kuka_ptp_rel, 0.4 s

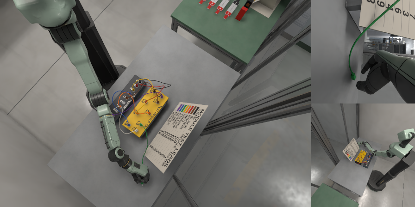R joints 9 35 59 38 -42 -108, 888 -46 45, 73 -31 -61, 42 91 4, 16, tips 20 31 149, 21 80 150, 8 53 90, -13 48 80. Torso joints 655. Base. Camera 738 122 1289, -19 11 -98, 46 89 0

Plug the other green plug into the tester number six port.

PTP_REL {A1 -0.05, A2 -0.02, A3 -0.87, A4 0.56, A5 0.72, A6 -0.77}
